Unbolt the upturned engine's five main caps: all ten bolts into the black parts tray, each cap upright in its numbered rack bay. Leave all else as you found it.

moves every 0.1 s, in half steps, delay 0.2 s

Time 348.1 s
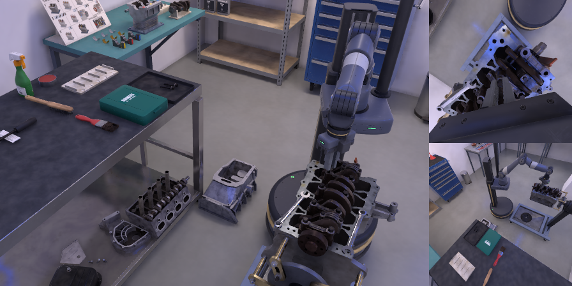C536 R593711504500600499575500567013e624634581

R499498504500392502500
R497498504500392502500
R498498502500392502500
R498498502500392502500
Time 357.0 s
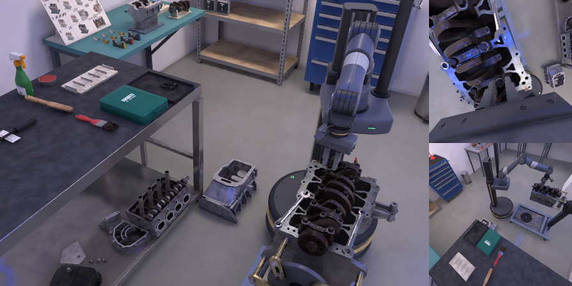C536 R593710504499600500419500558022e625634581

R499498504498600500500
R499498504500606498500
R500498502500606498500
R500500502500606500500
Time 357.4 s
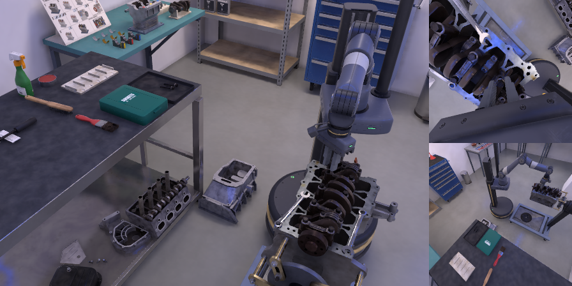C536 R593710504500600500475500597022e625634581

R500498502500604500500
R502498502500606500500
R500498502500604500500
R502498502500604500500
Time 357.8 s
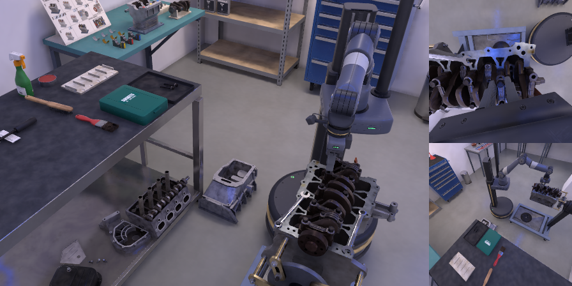C536 R593710504500600500542500591022e624634581

R500498502500604500500
R500498502500604500500
R500498502500606500500
R502498502498606500500
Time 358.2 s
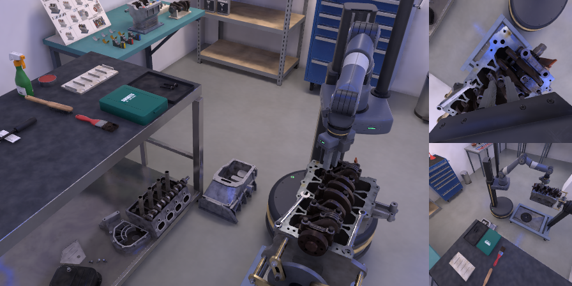C536 R593710504500600500594500534022e624635581

R501498504498606500500
R499498504500596500500
R500500502500560500500
R500500502500522500500
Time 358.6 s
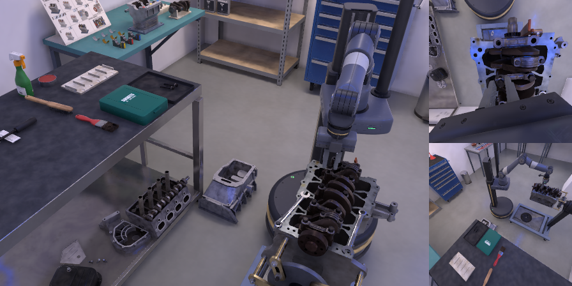C536 R593710504500600500591500458022e625634581

hold
R500498502500500500478
hold
hold
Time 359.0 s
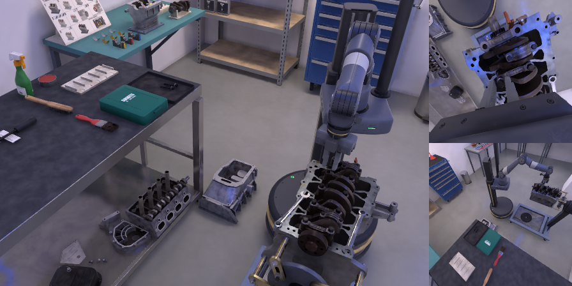C536 R593711504500600500581500442022e625634581

hold
hold
hold
R499496504500456500500
R499496504500412500500
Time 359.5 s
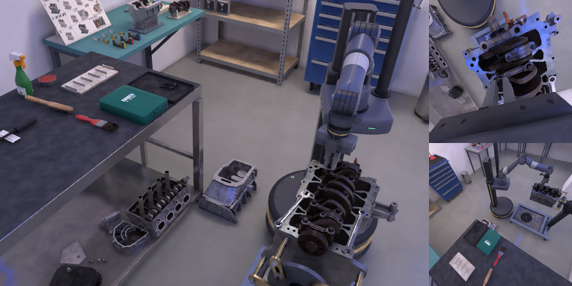C536 R593711504500600500581500442013e625634581

R499496504500394500500
R499494504500396500500
R499494504500394500500
R499494504500394500500
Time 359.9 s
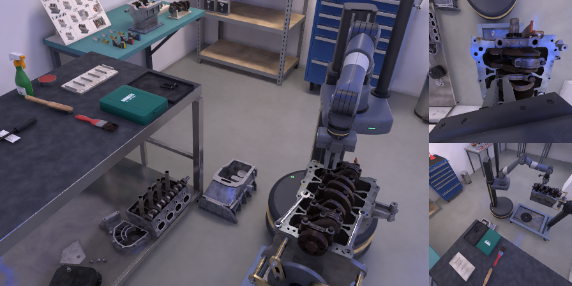C536 R593711504500600500600500499013e625634581

R499492504500392500500
R499492504500392500500
R499492504500394500500
R499492504500396500500
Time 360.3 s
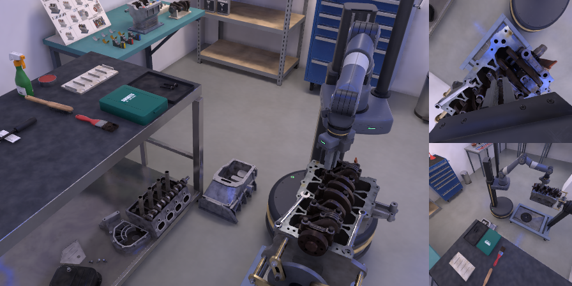C536 R593710504500600500564500577013e625634581

R499492504500396502500
R500496502500394502500
R500496502500394500500
R500496500500394500500
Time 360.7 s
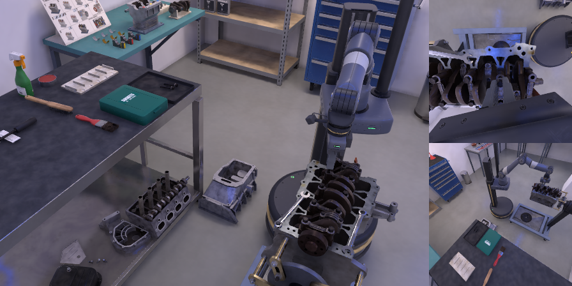C536 R593709504500600499501501600013e625634581

R500496500500396502500
R500498502500402502500
R500498502500440500500
R500498502500478500500
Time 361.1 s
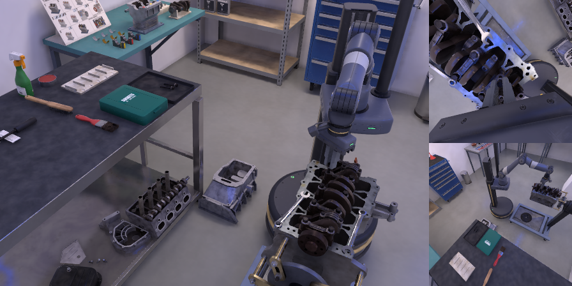C536 R593709504500600500430500571013e625634581

hold
hold
hold
R500486502
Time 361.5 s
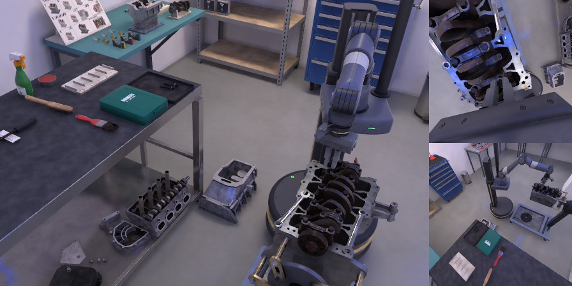C536 R593709504500600500418500558013e625634581

R500472502
R499460504
R499452504
R498446502
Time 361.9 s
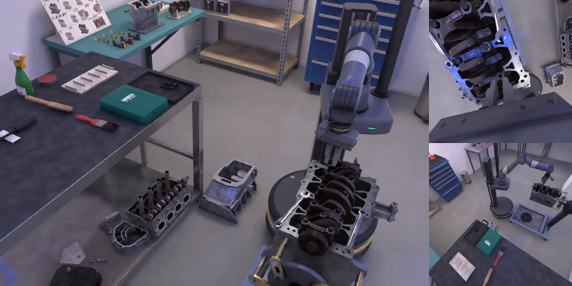C536 R593704504500600500418500558013e625633582

R498444502
R498442502
R500442502
R502462502
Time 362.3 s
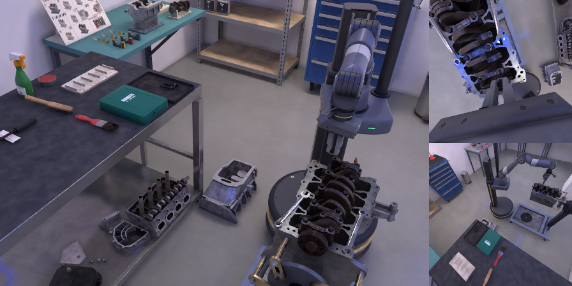C536 R593691504500600500418500558013e625633582

hold
hold
hold
R474490511498504500500
R443482519496510501500
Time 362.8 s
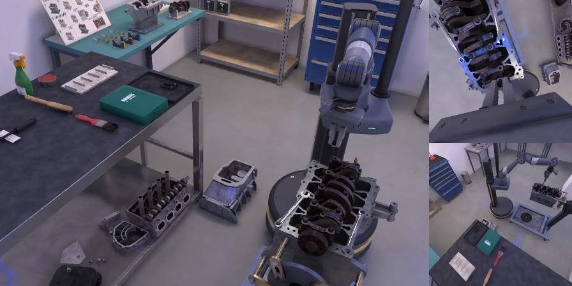C536 R593688504500600500418500558013e625633582

R406484526492518503500
R379492532489522505500
R368498539489524507500
R373502544489524509500
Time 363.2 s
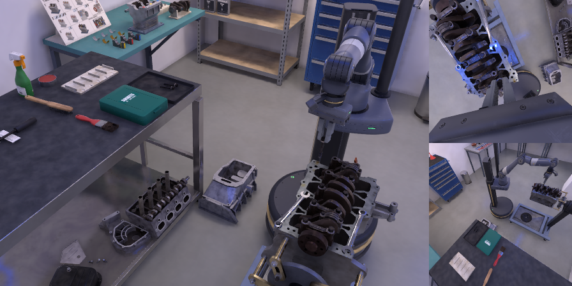C536 R574685508498600495426502567013e617634585

R372506550489524511500
R378510554489524511500
R381512559489524511500
R385510563489522511500
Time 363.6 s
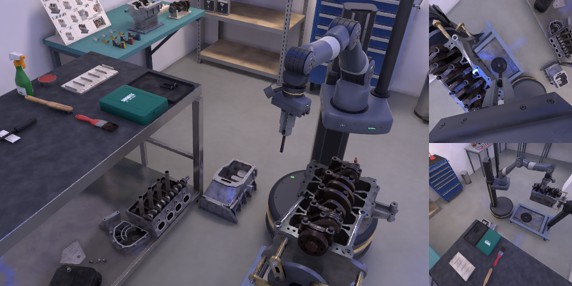C536 R550687517491599488437503578013e606635591

R386512570490522511500
R387514576490522511500
R389516580490522511500
R392514583490522513500
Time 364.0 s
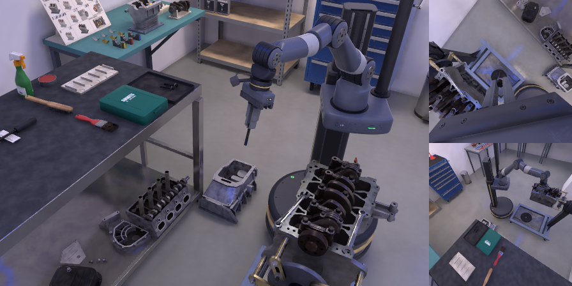C536 R524690531481597483451506587013e597637598

R398514587492522513500
R401516594492522513500
R405516596492522513500
R406514601494522513500
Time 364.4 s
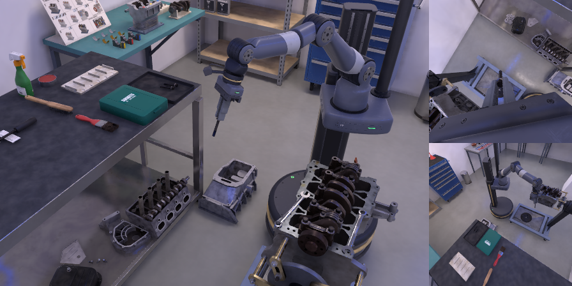C536 R501694549470594481465508593013e589639607

R411516605494520513500
R415518608494520513500
R423520609496520514500
R427520611496522514500
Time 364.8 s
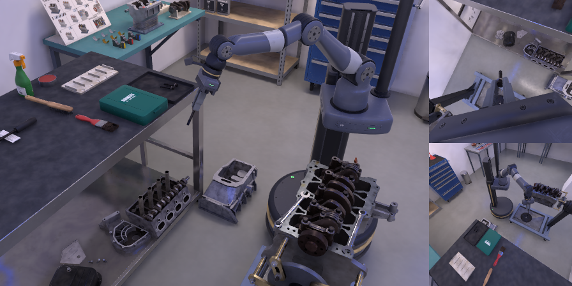C536 R478698574458589482481511598013e581642616

R434520614496520514500
R440518619496520514500
R447518624496520514500
R451520629498520514500
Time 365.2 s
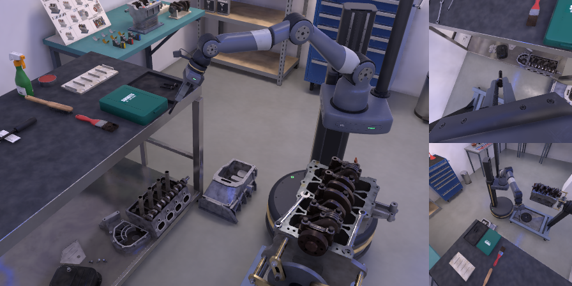C536 R464703595448584486493512599013e576645626

R455520629500520514500
R459520628500520514500
R467522629498520514500
R473524630498520514500
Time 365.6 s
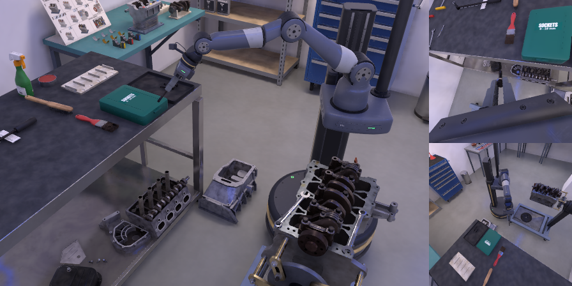C536 R453707623439579493507514599013e572648637

R477524630500518514500
R479526628502518512500
R485530631502520512500
R488534636502520514500
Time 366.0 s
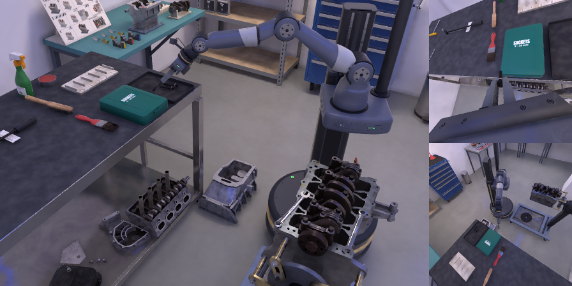C536 R446714654430571503520516597013e570652649

R494540636502518512500
R499542633502518512500
R504546624502518512500
R509556618502516512500
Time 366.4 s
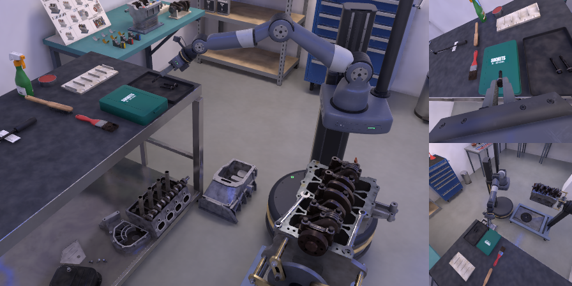C536 R444723684425565514532517593013e568659660

R512572608503514510500
R511586596503514508500
R508582562503510506500
R506568529
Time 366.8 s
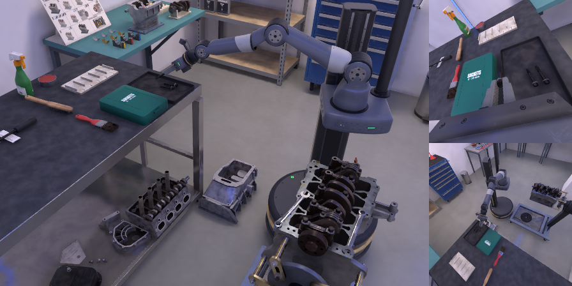C536 R446738708423559523541519589013e566671671

R505548507
R504536501
R502528498
R502522498
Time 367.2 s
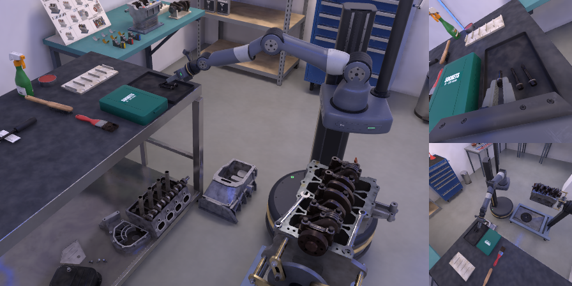C536 R446749712422557525543518589013e565680673

hold
R502500498
hold
hold
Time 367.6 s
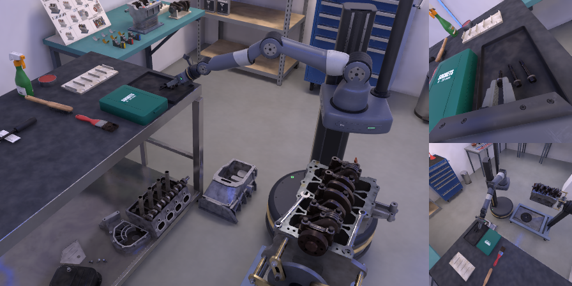C536 R447753712422557525543518589013e565682673

hold
hold
R504498497
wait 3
R500498498500500500514
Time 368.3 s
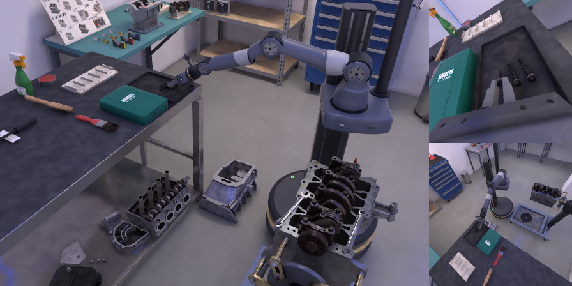C536 R447754711422558525543518589013e565682673

R500498498500500500513
hold
R502498498
hold
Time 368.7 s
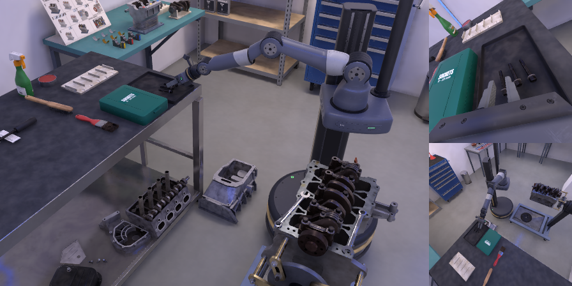C536 R447753711422558525543518589026e565682673

hold
hold
hold
hold
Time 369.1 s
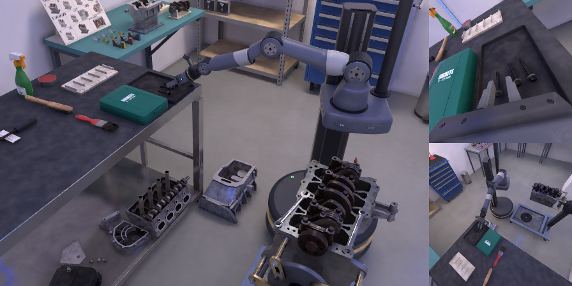C536 R447754711422558525543518589026e565682673

hold
hold
R499466492498502502500
R495432477494502501500
R486406442486502500500
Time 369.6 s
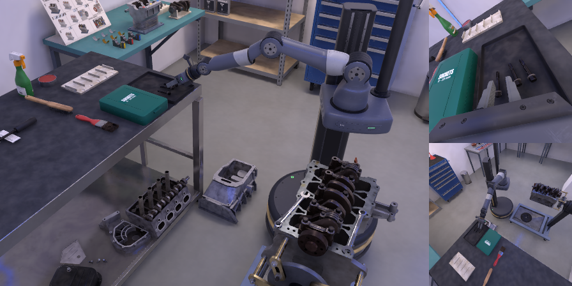C536 R447753711422558525543519588026e565680672

R478402404476504499500
R480408374468506498500
R486422359464508495493
R495440352465508493500
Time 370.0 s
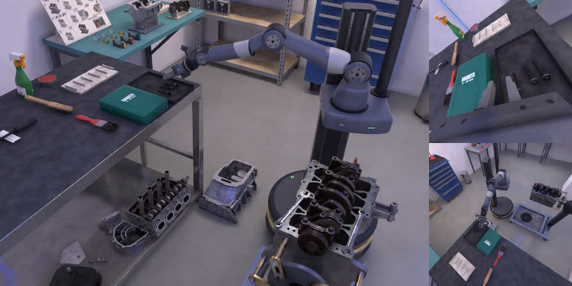C536 R443732693423561518546533583026e566667664

R502452349465508493500
R509458344465510491500
R514460349465512489500
R520462347465512489500
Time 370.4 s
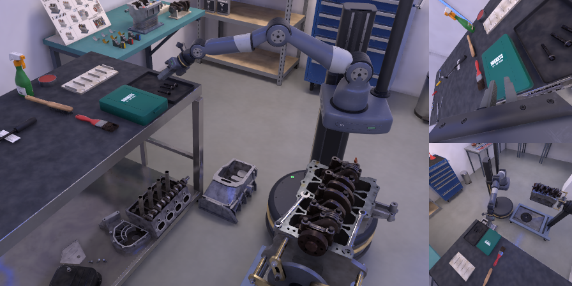C536 R442722664427568507552549570019e567658651

R528468346467512488500
R536472349470514486500
R544474349468514484500
R550476351470516484500
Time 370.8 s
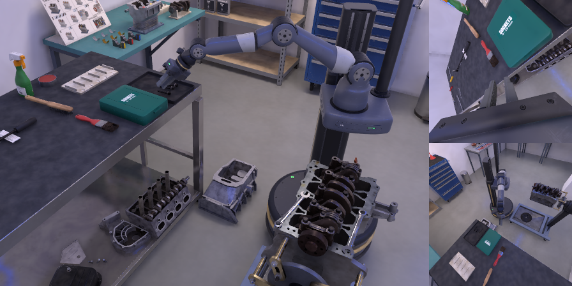C536 R447714631433574496563559551019e570653637

R556478354472516482500
R564480355474516480500
R571482358475518478500
R579482363477520479500
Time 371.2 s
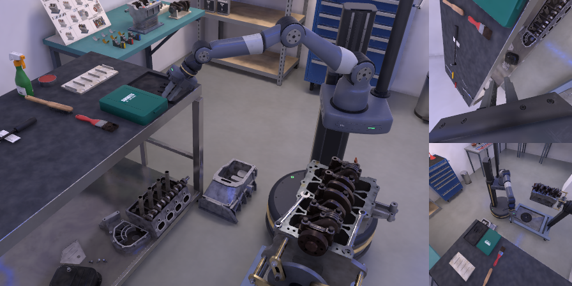C536 R460709594444581486577558526019e574648624

R584484366479520479500
R592484369481520477500
R598484370481522475500
R605486375483522476500
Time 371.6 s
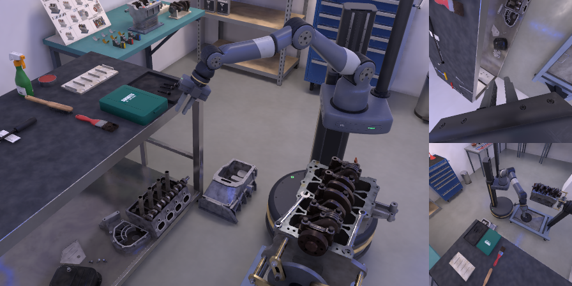C536 R478706565455587481588547505019e581645612

R608488383485524476500
R613488390487524476500
R617490394489524476500
R622492401493526475500
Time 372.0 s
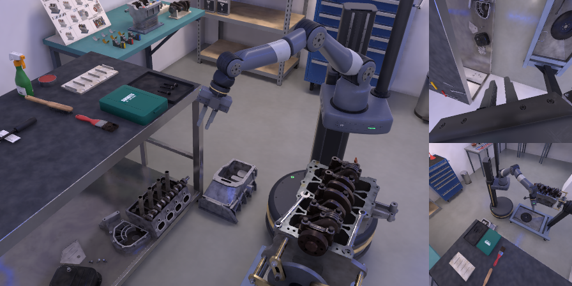C536 R498704542465591478594533487019e589642601

R627492408495526475500
R632490415497528477500
R636490421499528478500
R643492426501528478500
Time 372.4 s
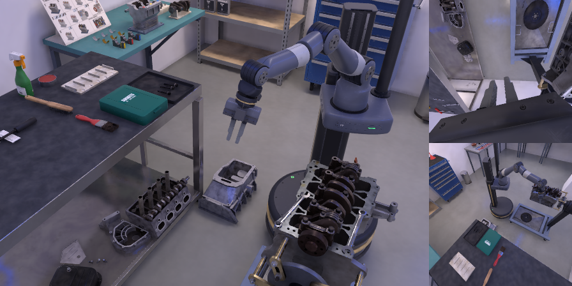C536 R524702521477595479593515467019e599640592

R646494431503530480500
R647494441505530480500
R644496450504530482500
R649498459508532483500
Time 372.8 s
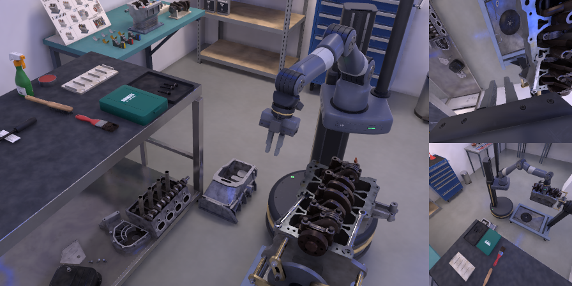C536 R555701505488598484585502447019e611639583

R654502466510532485500
R657512474512532487500
R645520485511532489500
R614530493509526493500
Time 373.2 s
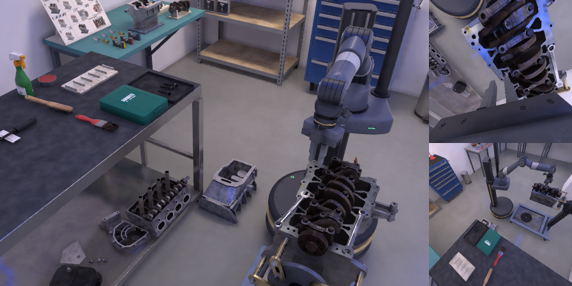C536 R592702496497600494568498427019e624638578

R572534502507516495500
R534522504
R510508501
R500500502500500500500
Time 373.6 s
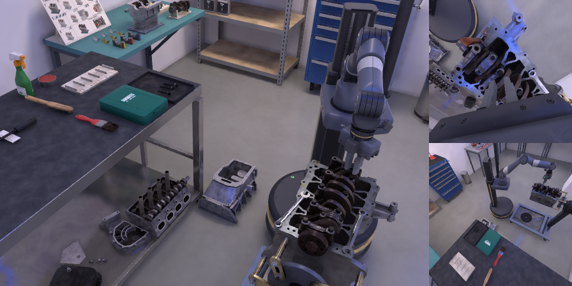C536 R609708495500600500557500418019e632637576

hold
R500498502
hold
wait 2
R497498504
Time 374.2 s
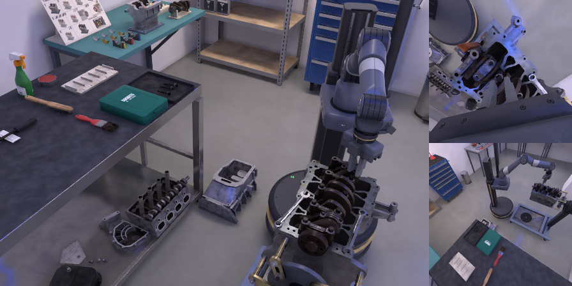C536 R610708495500600500557500418019e632638576

R497498506
hold
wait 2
R499506504500502500500
R501516508500504500500
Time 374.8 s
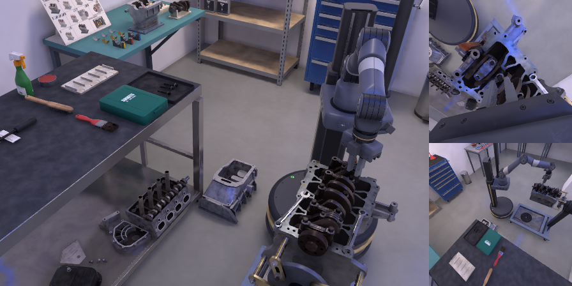C536 R610708495500600500557500418019e632637576

R501518508
R499516504
R500516502
R499518504
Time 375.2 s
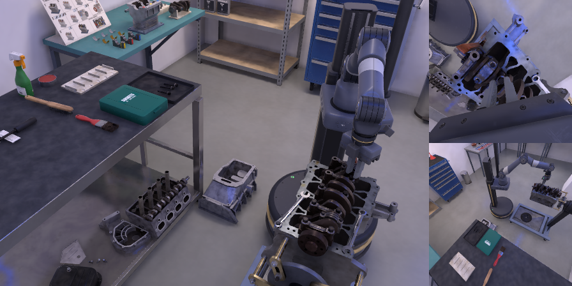C536 R610712496500600500556500417019e632637576

hold
hold
R501512504
hold
hold
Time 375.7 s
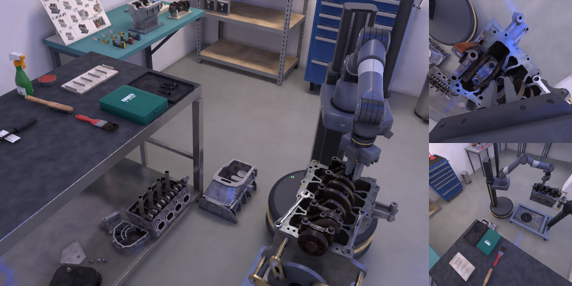C536 R609713495499600500556500417018e632637576

R501502506
R490494511500498498500
R441490535500486498500
R393490558500474500500
